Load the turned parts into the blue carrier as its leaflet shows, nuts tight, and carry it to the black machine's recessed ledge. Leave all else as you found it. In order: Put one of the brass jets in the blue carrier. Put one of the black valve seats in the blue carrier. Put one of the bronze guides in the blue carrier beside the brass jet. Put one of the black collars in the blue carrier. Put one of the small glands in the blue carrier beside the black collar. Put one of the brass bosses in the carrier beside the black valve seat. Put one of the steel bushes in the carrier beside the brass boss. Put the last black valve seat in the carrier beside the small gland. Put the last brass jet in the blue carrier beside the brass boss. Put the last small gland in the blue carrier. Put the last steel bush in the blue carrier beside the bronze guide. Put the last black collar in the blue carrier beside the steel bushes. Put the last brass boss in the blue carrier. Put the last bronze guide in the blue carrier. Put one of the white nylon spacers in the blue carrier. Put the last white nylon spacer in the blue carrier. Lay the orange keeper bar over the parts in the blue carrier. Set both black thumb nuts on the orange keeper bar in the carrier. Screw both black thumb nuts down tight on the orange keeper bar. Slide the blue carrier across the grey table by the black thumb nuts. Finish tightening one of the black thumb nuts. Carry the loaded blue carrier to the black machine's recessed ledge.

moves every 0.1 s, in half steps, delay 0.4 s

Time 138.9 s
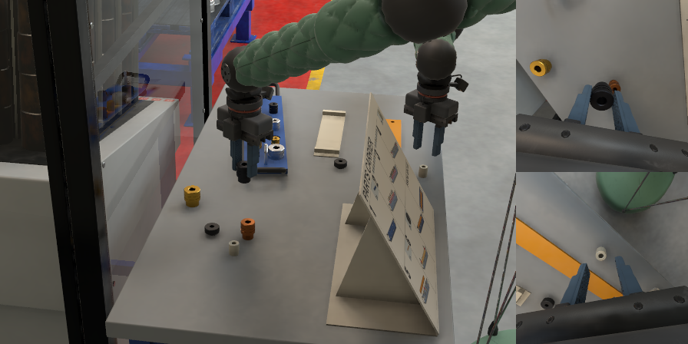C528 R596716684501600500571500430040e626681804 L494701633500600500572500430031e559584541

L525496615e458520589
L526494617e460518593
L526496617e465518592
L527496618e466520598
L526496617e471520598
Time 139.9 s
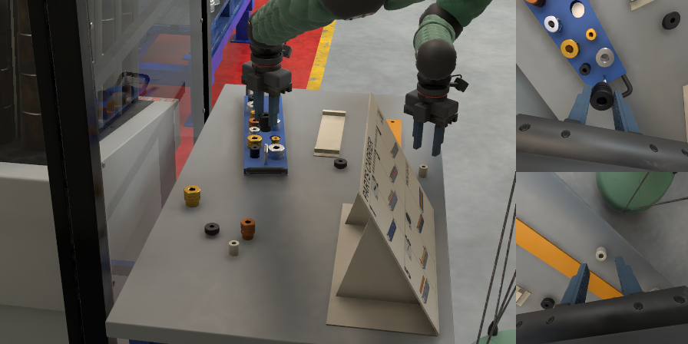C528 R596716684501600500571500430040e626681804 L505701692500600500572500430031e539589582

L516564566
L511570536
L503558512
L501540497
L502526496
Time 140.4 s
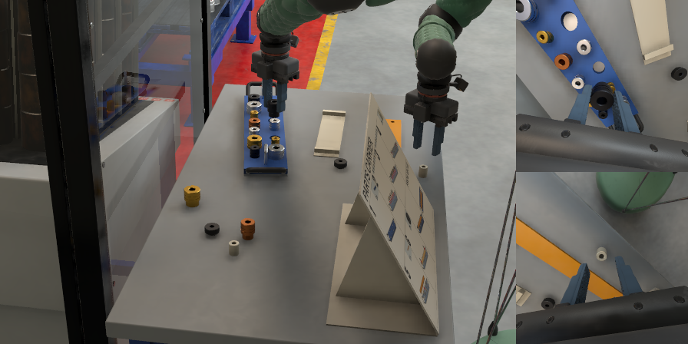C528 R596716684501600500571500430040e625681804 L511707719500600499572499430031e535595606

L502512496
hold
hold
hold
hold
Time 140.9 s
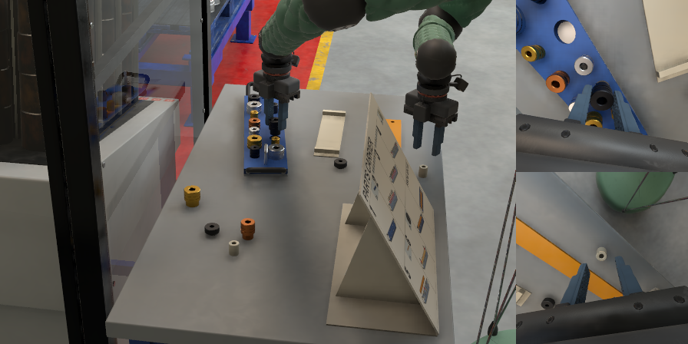C528 R596716684501600500571500430040e625681804 L511720723500600500572500430031e536605614

hold
L501496494
hold
L501496494
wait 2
L502498499
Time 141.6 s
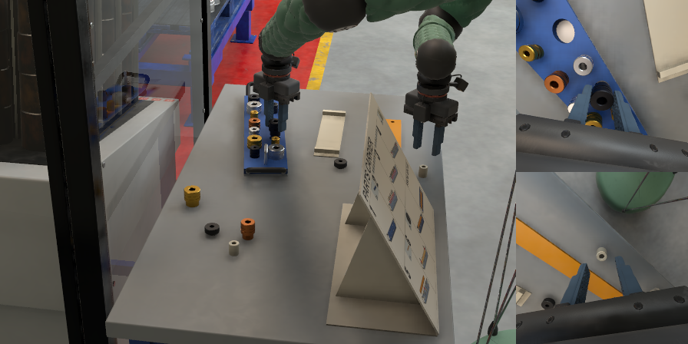C528 R596716684501600500571500430040e625681804 L511720722500600500572500430031e536606614

L502500499
L502502499
L502506499e502506513
L503510498e503512515
L502512499
L502514499
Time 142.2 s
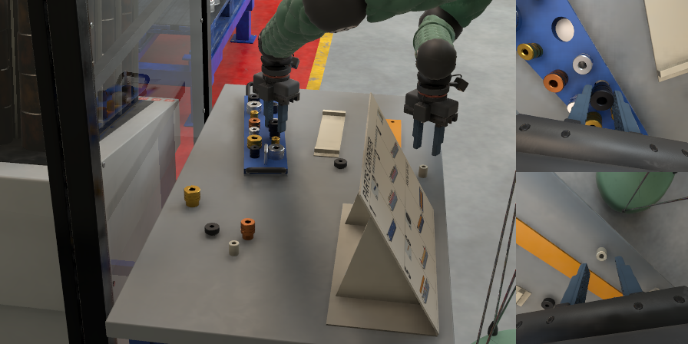C528 R596716684501600500571500430040e625681804 L511721722500600500572500430031e536606613

L502512499
L503506498
hold
hold
hold
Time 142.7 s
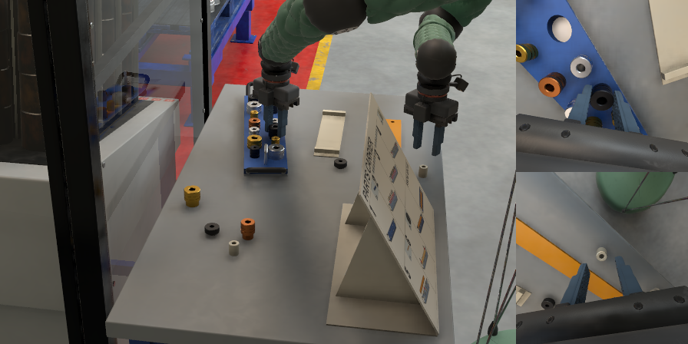C528 R596716684501600500571500430040e626681804 L511724722500600500572500430031e537607615

hold
L502498499500500500511
hold
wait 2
L503486498
L503464498
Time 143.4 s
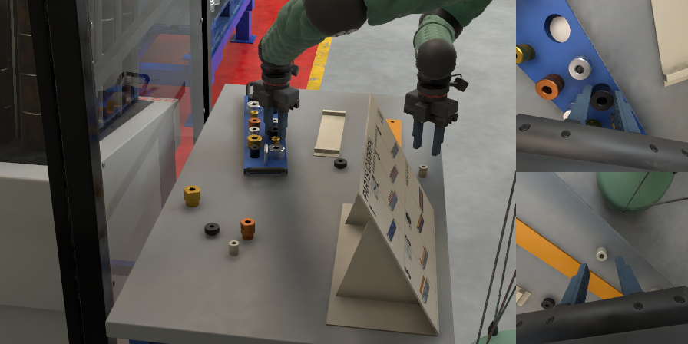C528 R596716684501600500571500430040e626681804 L511725722500600500572500430033e537608615

L496434491500500500513
L487408477
L472408454
L457434430
L443464408e505478435
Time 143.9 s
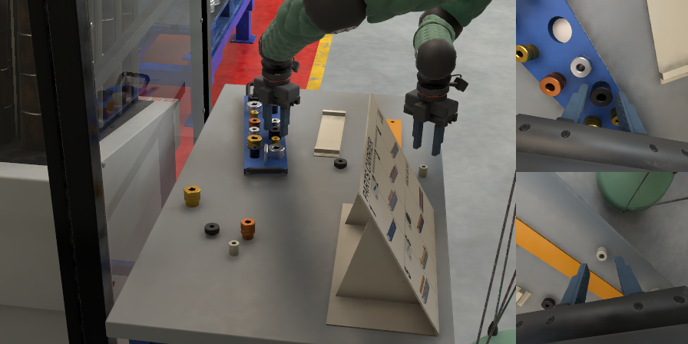C528 R596716684501600500571500430040e625681804 L511721722500600500572500430052e537606614

L438484402e507488441
L435494399
L438500402
L437498400
L436496398
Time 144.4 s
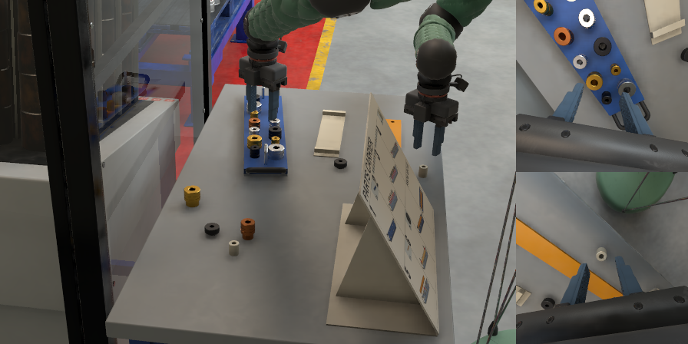C528 R596716684501600500571500430040e626681804 L501705706500600500572500430055e536595600

L438496402
L437496400
L438498402e511506469
L435500399e510506475
L441514410
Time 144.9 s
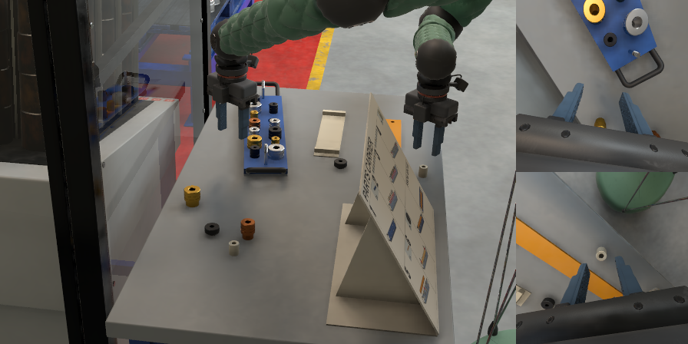C528 R596716684501600500571500430040e625681804 L484705681500600500572500430055e539593583

L450536423500502500500
L469548449
L485542477
L498528494
L504510502499500503500
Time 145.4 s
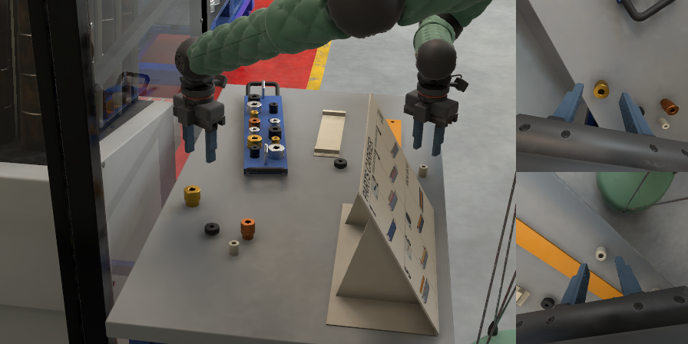C528 R596716684501600500571500430040e625681804 L468708656501600500572500430055e543593572

hold
L503496501
hold
hold
hold
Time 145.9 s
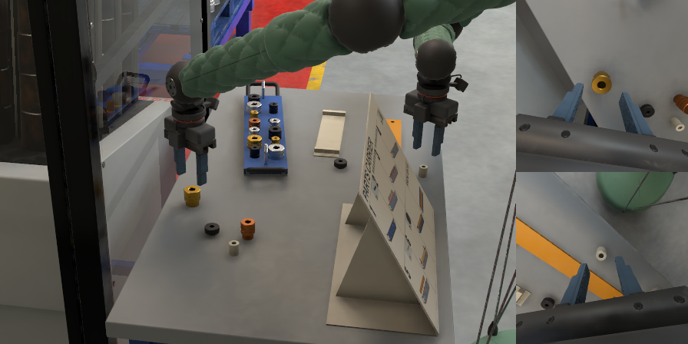C528 R596716684501600500571500430040e626681804 L465716650500600500571500430055e544599572

L502496506
L503496508
hold
hold
L503498501
L503510501
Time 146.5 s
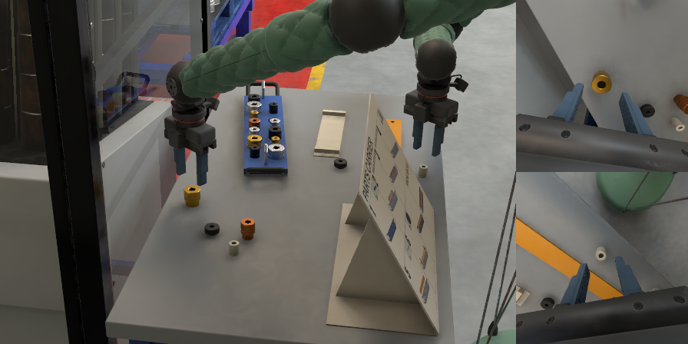C528 R596716684501600500571500430040e625681804 L465716651500600500571500430055e544599572

L504524502
L504536502
L504540502
L504534502
L503524501
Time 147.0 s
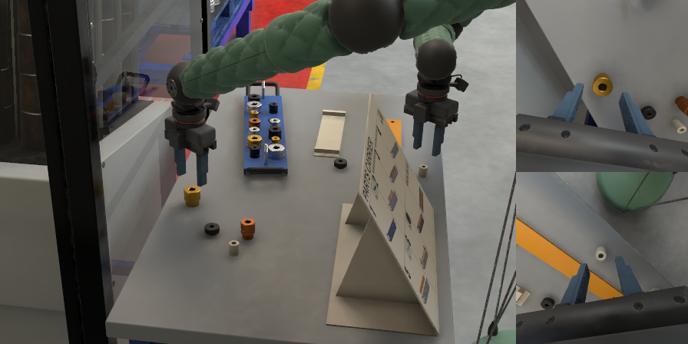C528 R596716684501600500571500430040e625681804 L465718651500600500571500430055e544600572

L503512501
L503504501
L501500502
L501498502500500500467
hold
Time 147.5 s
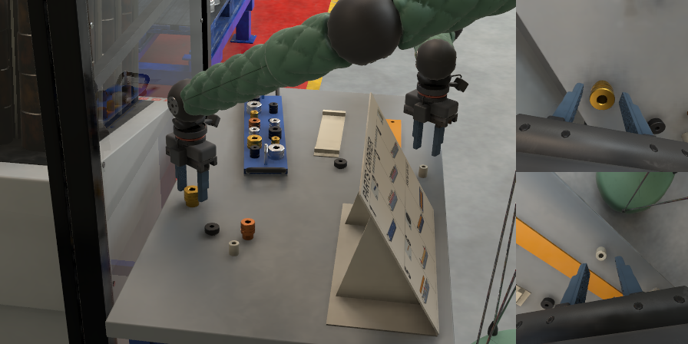C528 R596716684501600500571500430040e625681804 L465727651500600500571500430055e544606575

hold
hold
hold
hold
L503492501
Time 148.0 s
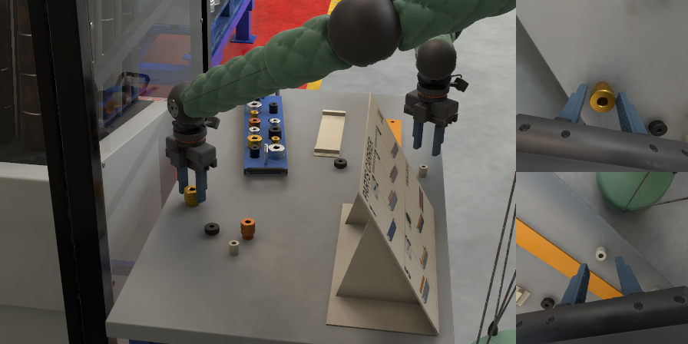C528 R596716684501600500571500430040e625681804 L465728651500600500571500429035e544606576

L503476501
L504452502
L503420505e492460498
L507396510
L515392531
L528408554
L541440581
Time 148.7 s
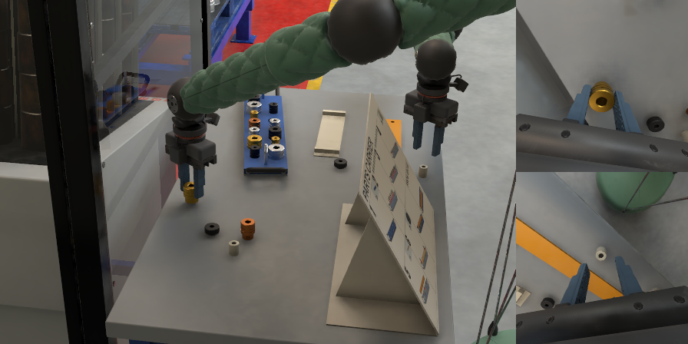C528 R595716684501600500571500430040e625681804 L465724651500600500571500430033e545604574

L548470595
L553490607
L550494603
L553494604e478512576
L552494602e481508574
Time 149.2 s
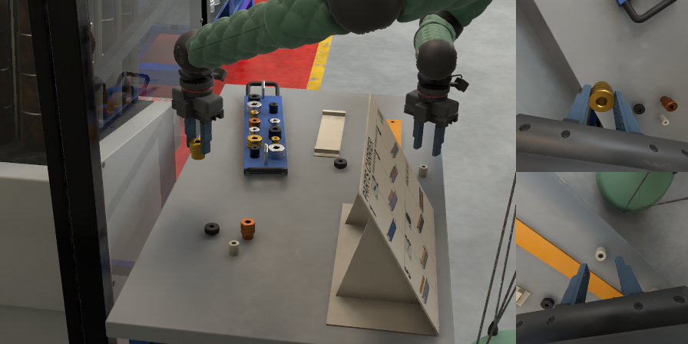C528 R596716684501600500571500430040e626681804 L470702661500600500571500430033e543591572

L552494602e481514581
L554496601e484516582
L552496602
L553496604
L551496600
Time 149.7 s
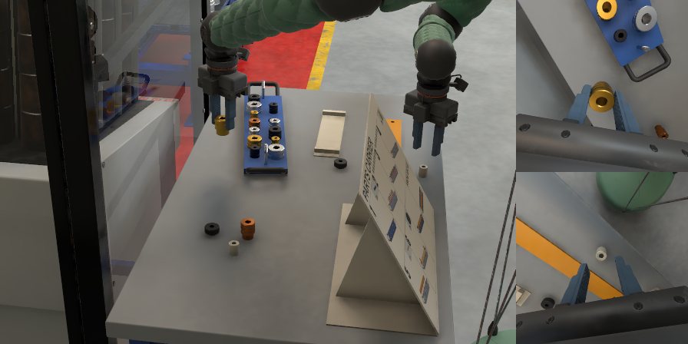C528 R596716684501600500571500430040e625681804 L482701687500600500571500430033e538591587

L550496599
L552496602
L554496601
L552504598e503522596
L549516594e507530598
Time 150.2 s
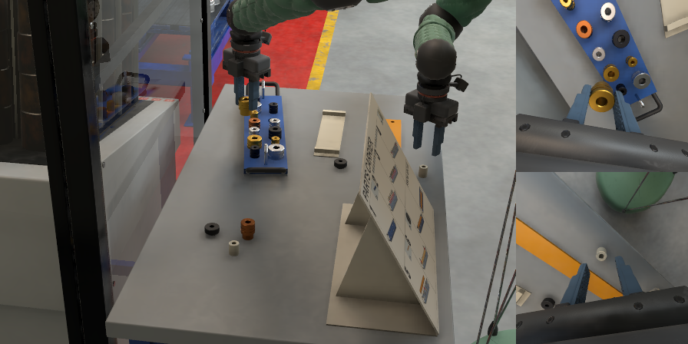C528 R596716684501600500571500430040e626681804 L495701714500600500571500430033e535593605

L540542576e512544585
L532566556
L517568527
L507554507
L501536497
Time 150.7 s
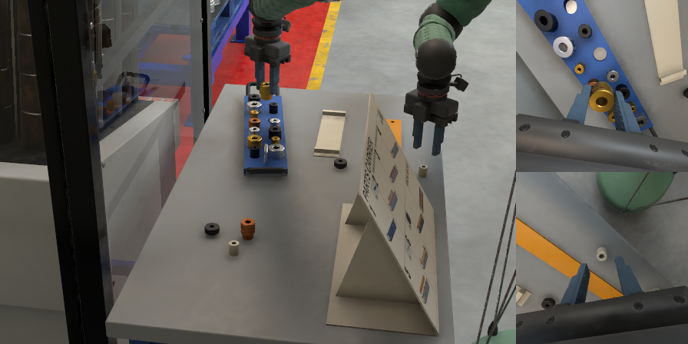C528 R596716684501600500571500430040e626680804 L507703740500600500571500430033e535597627

L502522496
L503512498
hold
hold
hold
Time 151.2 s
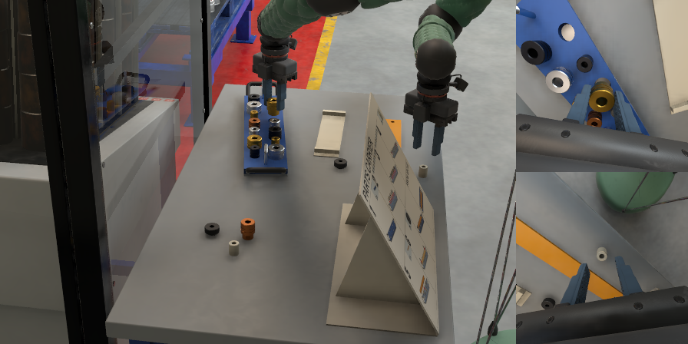C528 R596716684501600500571500430040e625681804 L511719748500600500571500430033e537607637

hold
hold
L502494496
L503494493
hold
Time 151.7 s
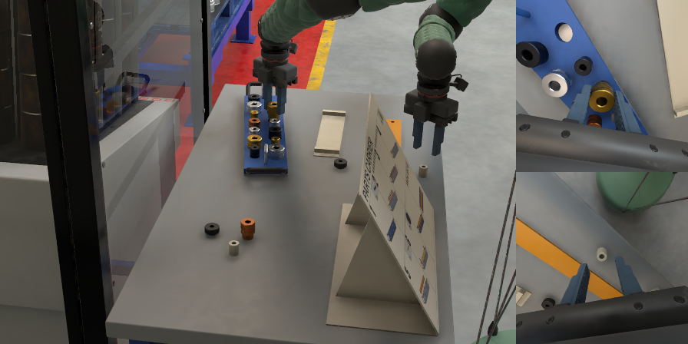C528 R596716685501600500571500430040e625681804 L511721748500600500571500429033e538608637

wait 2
L501498497
L502500499
L502502499
L503504498
L502508496
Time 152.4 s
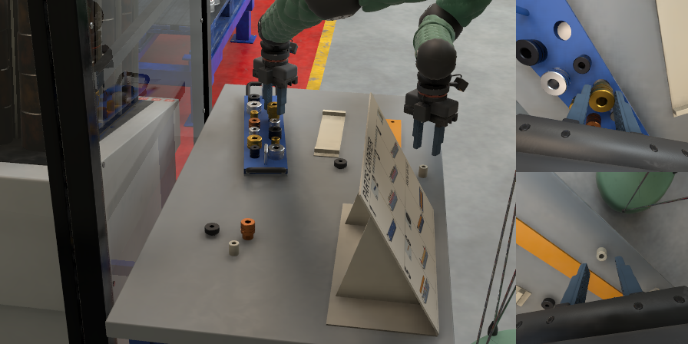C528 R596716684501600500571500430040e625681804 L511720747500600500571500430033e538608637

L503512498
L502514499
L502512499
L501506497
hold
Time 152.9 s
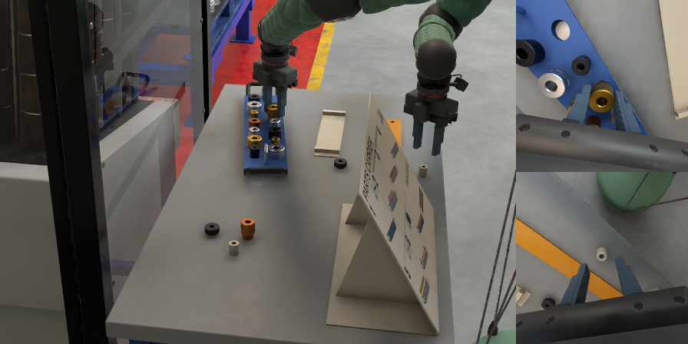C528 R596716684501600500571500430040e625681804 L511723747500600500571500430033e538609637

hold
L502498496500500500511
hold
hold
hold
L502486499
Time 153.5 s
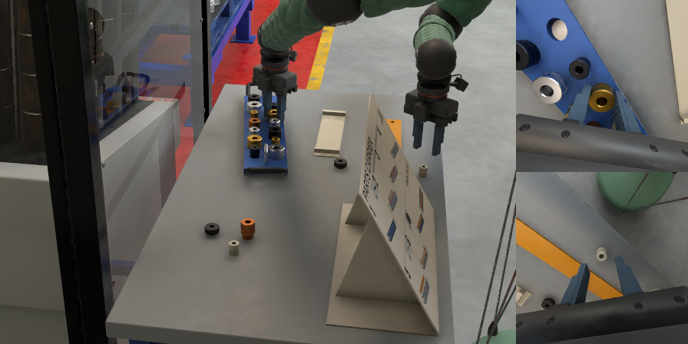C528 R596716684501600500571500430040e625681804 L511726747500600500571500429033e539611638

L502464499
L502436492500500500504
L499410477
L494408451
L491430420
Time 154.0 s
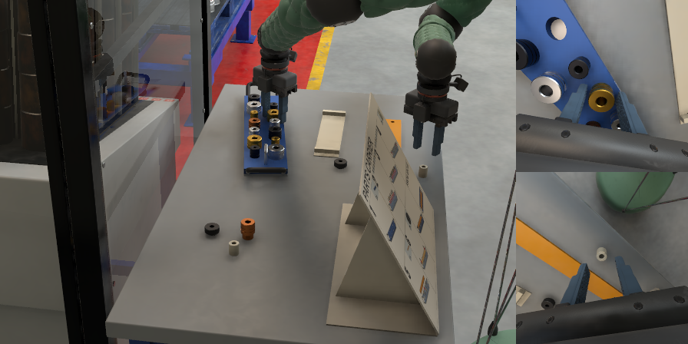C528 R596716684501600500571500430040e625681804 L511725747500600500571500429044e539611638

L489460395e491468413
L487482384
L486494383
L486498383
L487496384
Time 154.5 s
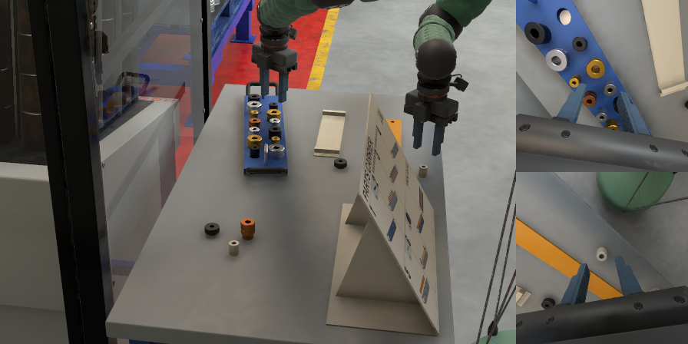C528 R596716684501600500571500430040e625681804 L510707738500600500571500429048e535599625

L488498383
L488498383e515488414
L486498383e519492416
L485496381e522490416
L487498382e526496416
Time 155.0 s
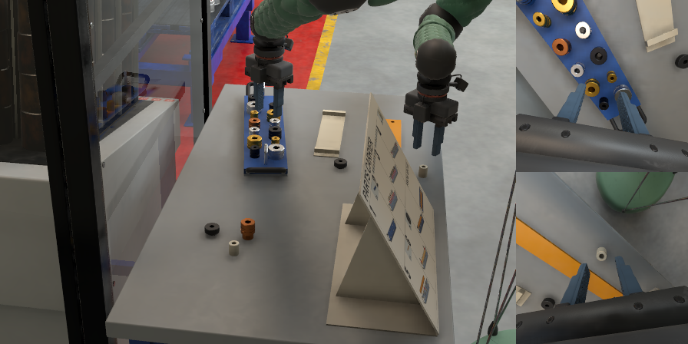C528 R596716684501600500571500430040e626681804 L506705709500600500571500429048e536594599

L486498383
L487496389
L487496384
L487496384e536494427
L488496386e534490435
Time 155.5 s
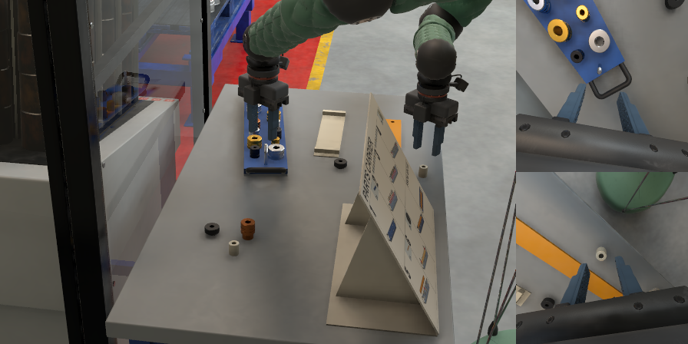C528 R596716684501600500571500430040e625681804 L503705678500600500571500430048e542589574

L487496384
L487498389
L487502389
L488516398
L490536411e521518474
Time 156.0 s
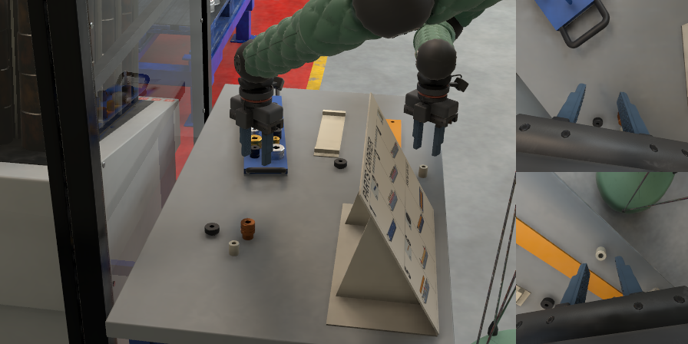C528 R596716684501600500571500430040e625681804 L499705649500600500571500429048e552586552

L494546439e509520492
L498542471
L503530493
hold
hold
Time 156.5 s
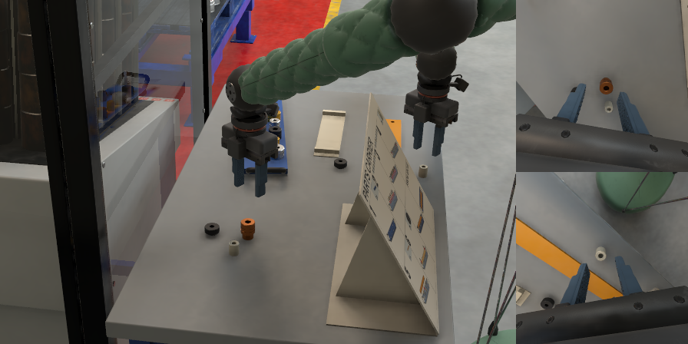C528 R596716684501600500571500430040e626681804 L496709622501600500571500429048e563587537

hold
L503496501
hold
L502498506
hold
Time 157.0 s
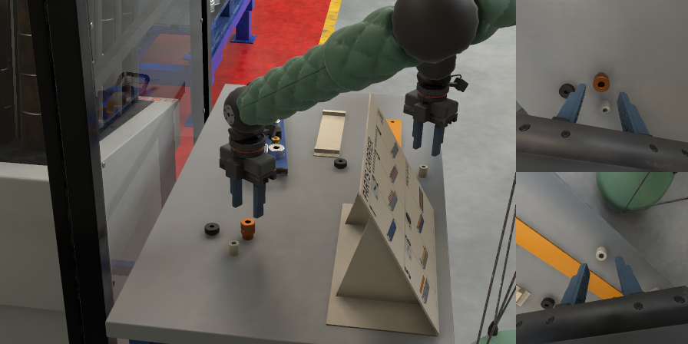C528 R596716684501600500571500430040e626681805 L495716617501600500571500430048e563590537

hold
hold
L504508502
L504524502
L504538502
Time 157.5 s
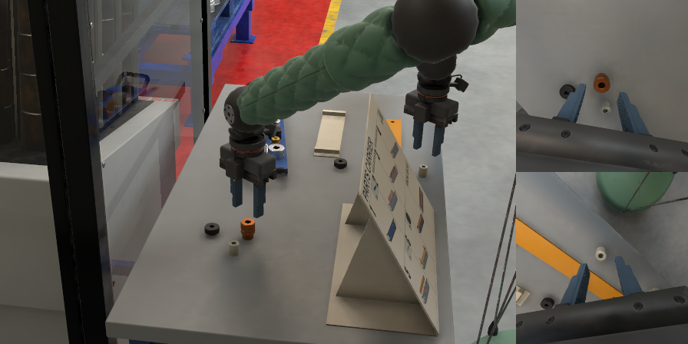C528 R596716684501600500571500430040e626681804 L495716618500600500571500430048e563590537

L502542503
L501536502
L504522502
L504512502
L503504501
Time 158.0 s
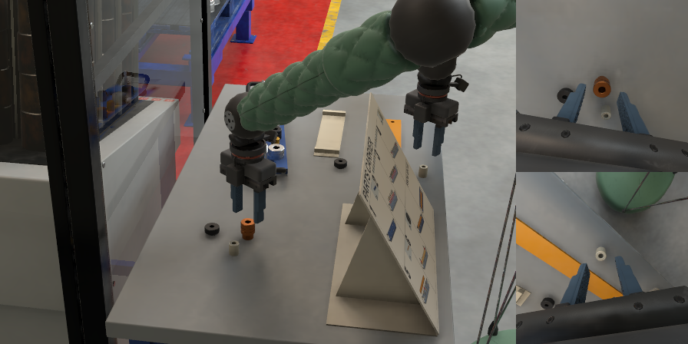C528 R596716684501600500571500430040e626681804 L495721618500600500571500429048e562592539

hold
L503498501
L502496503498498501467
hold
L501496502500500500500
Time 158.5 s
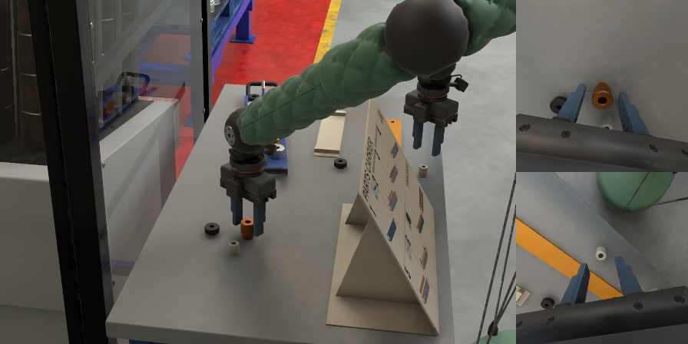C528 R596716684501600500571500430040e626681804 L495727618500600500571500429048e561596541

hold
hold
hold
L504492502
L504476502
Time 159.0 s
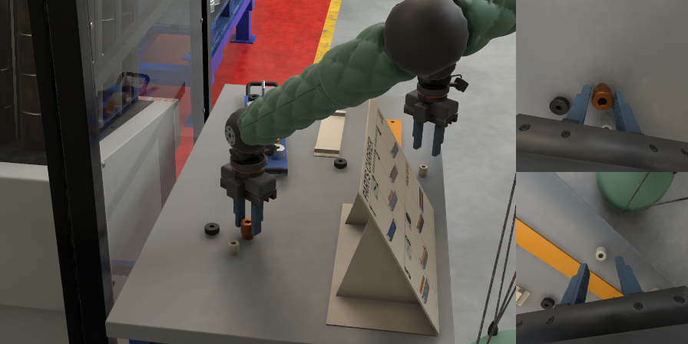C528 R596716684501600500571500430040e626681804 L495728618500600500571500430027e561596541

L501452502e496478501
L502420503
L505396511
L507396533
L509412561
L510442589e462484548
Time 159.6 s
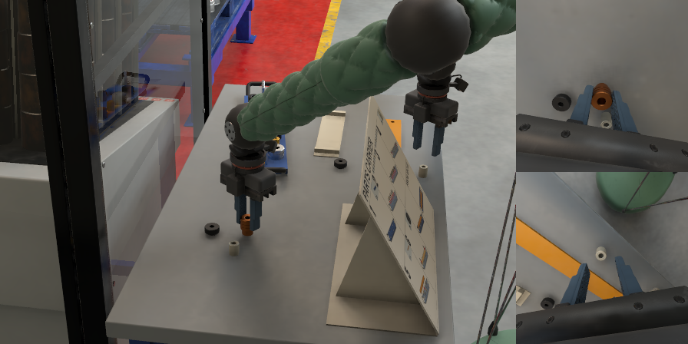C528 R596716684501600500571500430040e626681804 L495724618500600500571500430028e562594540

L512472607e451496568
L514490617e447510580
L515494614e451516579
L516494616e451518587
L515496612e454516587
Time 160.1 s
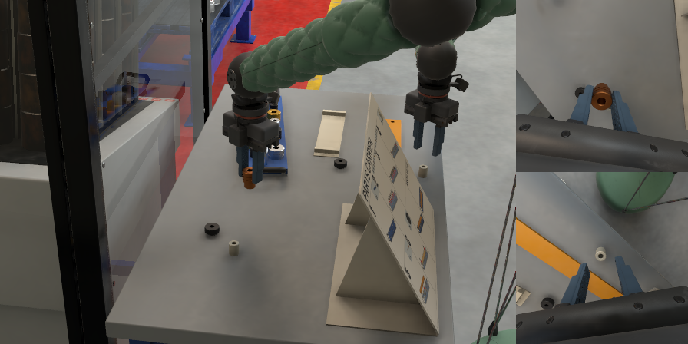C528 R596716684501600500571500430040e626681805 L497702629500600500571500430028e560584540

L517496613e456518593
L516496616e458518597
L515496614
L514496617
L515496614
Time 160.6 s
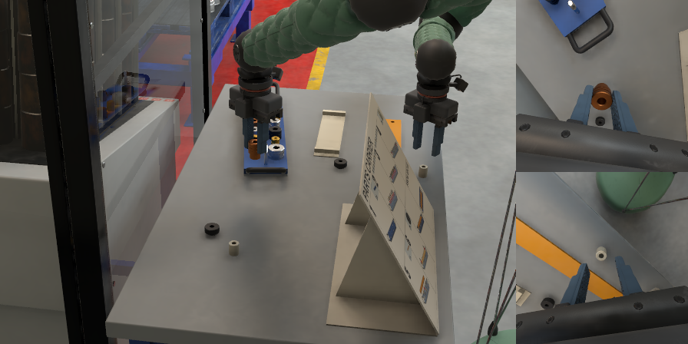C528 R596716684501600500571500430040e625681804 L499701658500600500571499430028e549585559

L516496616
L515496614e476520606
L516496616e480518609
L515496612
L514496610
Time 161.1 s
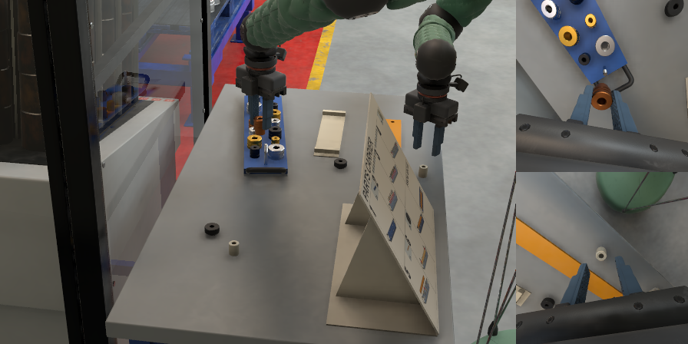C528 R596716684501600500571500430040e625681804 L502701688501600500571499430028e539589581

L515496614
L513494611
L517496613
L516496609
L515496612e511520612
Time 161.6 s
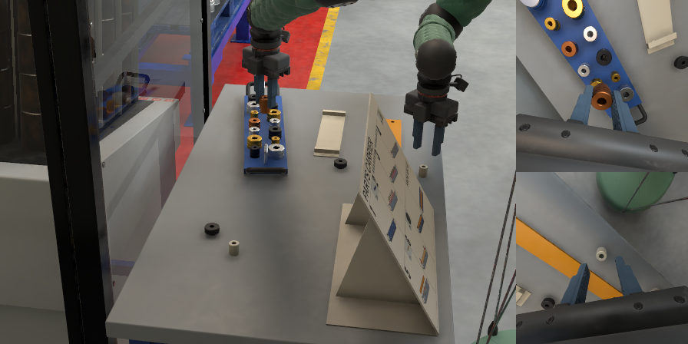C528 R596716684501600500571500430040e626681804 L505702717501600499571499430028e535592607

L514496613
L514502610
L514514603
L512540585
L509566561
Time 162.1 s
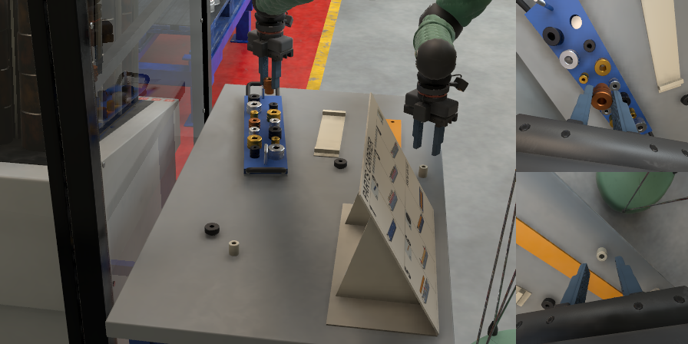C528 R596716684501600500571500430040e625681804 L508702746501600499571499430028e535596633

L505570530
L503556508
L502540496
L502524496
L502512496
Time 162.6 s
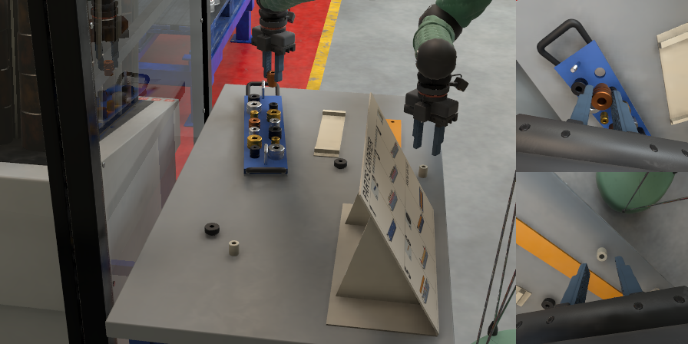C528 R596716685501600500571500430040e625681804 L511710771501600499571499430028e541605658

hold
hold
hold
hold
hold
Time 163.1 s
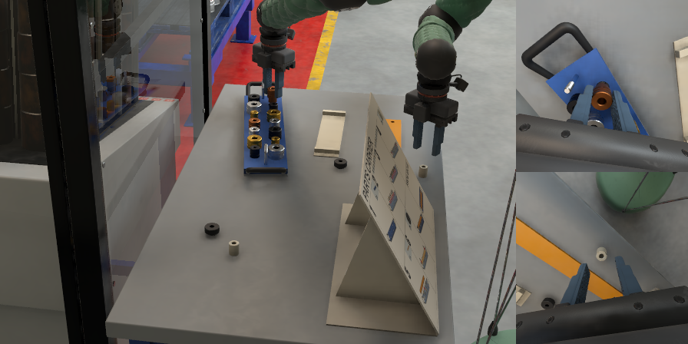C528 R596716684501600500571500430040e625681804 L511720773500600500571500430028e544612662

hold
L503494493
hold
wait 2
L502498499
L502500499
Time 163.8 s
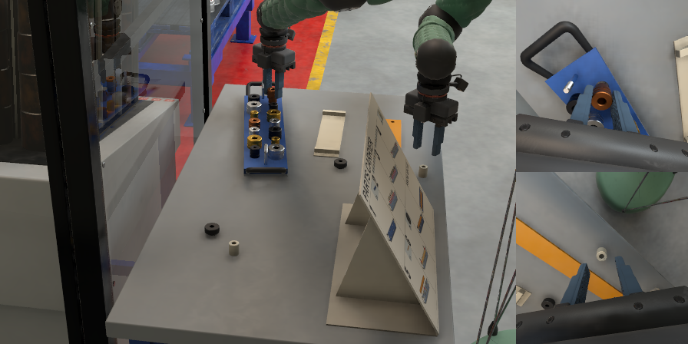C528 R596716684501600500571500430040e625681804 L511720772500600500571500430028e544612662

L503502498
L503504498
L503510498
L502512499
L501514497
L501510497
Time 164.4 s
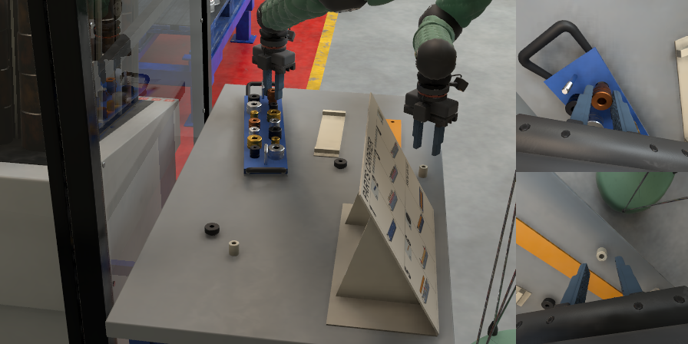C528 R596716684501600500571500430040e625681804 L511721772500600500571500430028e544612662

L503506498
hold
hold
hold
hold
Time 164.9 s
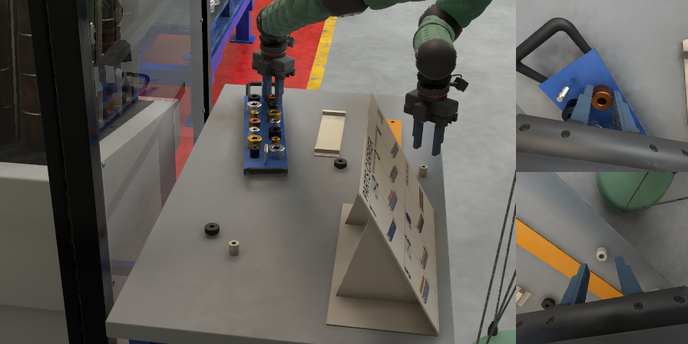C528 R596716684501600500571500430040e625681804 L511725772500600500571500430028e545615663

L502498496500500500511
hold
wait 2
R501506497 L502484499
R501522497 L502462499
R501540497 L501434490
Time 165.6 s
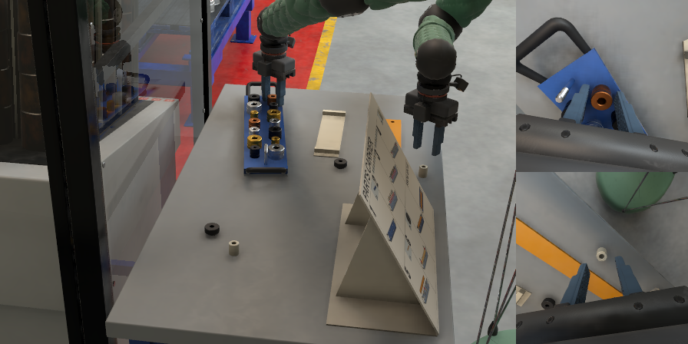C528 R596716684501600500571500430040e625681804 L511726772500600500571500430039e545615663

R502550499 L498410475
R502550499 L494408447
R502538499 L489430414
R502522496 L487464392
R501512497 L484482379
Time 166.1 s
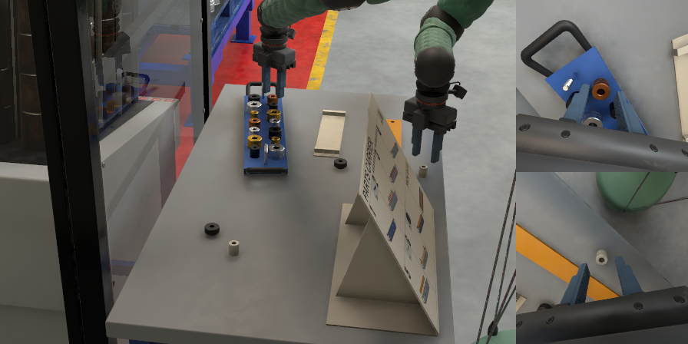C528 R595722684501600500571499430040e626682804 L511717771500600500571500430039e544611661

R502506499501500502472 L485494381e487488406
L485498381e490488408
L486498380
L486498380
L484496379
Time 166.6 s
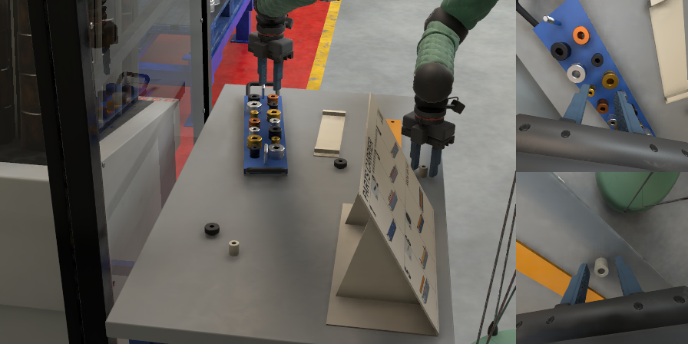C528 R595730684501600500571500430040e629683804 L508705748500600500571500430039e536599637

L485496381
R501498497500500500492 L485498378
L486498380e514492408
L485498378e516490411
L485496381e518492417
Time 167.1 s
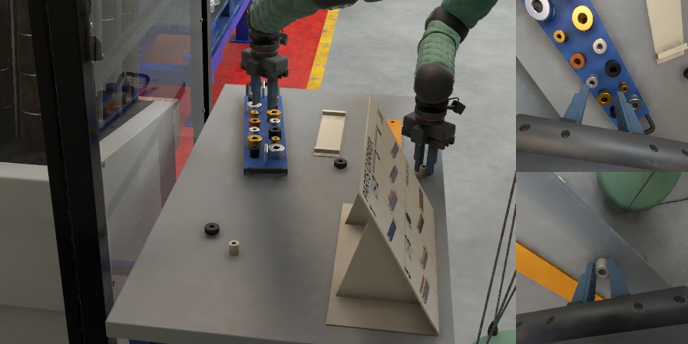C528 R596730684500600500571500430019e630683804 L504705718500600500571500430039e535595611

R503486501 L485496381e522494416
R503466501 L486496383
R501436502 L485498381
R499408503 L487498384
R488394515e459474507 L487496384
